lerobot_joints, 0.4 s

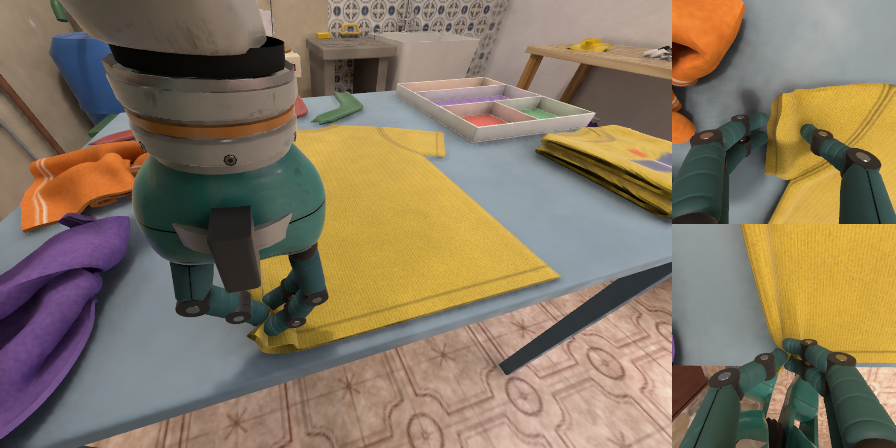R joints 99 16 -94 106 -94 64 -10, 267 102 37, -4 8 -100, 50 -86 -9, 0, tips 0 -5 141, 12 6 144, -12 6 144. L joints 72 67 -79 83 -90 70 -2, 505 349 17, 2 -1 -100, 84 -55 2, 35, tips 0 27 145, 12 -25 146, -12 -26 146. Torso joints 485. Base. Head 14 43. Camera 188 20 227, 71 18 -68, 25 -97 0
{"right_j1.pos": 99.2, "right_j2.pos": 16.2, "right_j3.pos": -93.9, "right_j4.pos": 105.9, "right_j5.pos": -94.0, "right_j6.pos": 64.3, "right_j7.pos": -9.9, "right_grip.pos": 0, "right_thumb_x.pos": 0.0, "right_thumb_y.pos": -4.6, "right_thumb_z.pos": 141.4, "right_index_x.pos": 11.5, "right_index_y.pos": 6.0, "right_index_z.pos": 144.3, "right_middle_x.pos": -11.5, "right_middle_y.pos": 6.2, "right_middle_z.pos": 144.3, "left_j1.pos": 72.4, "left_j2.pos": 66.6, "left_j3.pos": -78.7, "left_j4.pos": 83.0, "left_j5.pos": -90.5, "left_j6.pos": 69.9, "left_j7.pos": -1.5, "left_grip.pos": 28, "left_thumb_x.pos": 0.0, "left_thumb_y.pos": 26.9, "left_thumb_z.pos": 145.0, "left_index_x.pos": 11.5, "left_index_y.pos": -25.5, "left_index_z.pos": 146.4, "left_middle_x.pos": -11.5, "left_middle_y.pos": -25.5, "left_middle_z.pos": 146.2, "t1.pos": 485.2, "forward.pos": 0.0, "left.pos": 0.0, "turn_left.pos": 0.0, "pan.pos": 14.3, "tilt.pos": 43.0}

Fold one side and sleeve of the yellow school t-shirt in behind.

{"right_j1.pos": 99.4, "right_j2.pos": 16.2, "right_j3.pos": -93.8, "right_j4.pos": 106.0, "right_j5.pos": -94.0, "right_j6.pos": 64.3, "right_j7.pos": -9.8, "right_grip.pos": 0, "right_thumb_x.pos": 0.0, "right_thumb_y.pos": 15.8, "right_thumb_z.pos": 128.7, "right_index_x.pos": 11.5, "right_index_y.pos": -12.1, "right_index_z.pos": 135.0, "right_middle_x.pos": -11.5, "right_middle_y.pos": -12.7, "right_middle_z.pos": 134.2, "left_j1.pos": 72.4, "left_j2.pos": 66.0, "left_j3.pos": -78.7, "left_j4.pos": 82.3, "left_j5.pos": -90.5, "left_j6.pos": 69.9, "left_j7.pos": -1.7, "left_grip.pos": 10, "left_thumb_x.pos": 0.0, "left_thumb_y.pos": 12.1, "left_thumb_z.pos": 141.4, "left_index_x.pos": 11.5, "left_index_y.pos": -14.0, "left_index_z.pos": 143.7, "left_middle_x.pos": -11.5, "left_middle_y.pos": -13.9, "left_middle_z.pos": 143.6, "t1.pos": 484.9, "forward.pos": -0.1, "left.pos": 0.0, "turn_left.pos": 0.0, "pan.pos": 14.5, "tilt.pos": 43.0}
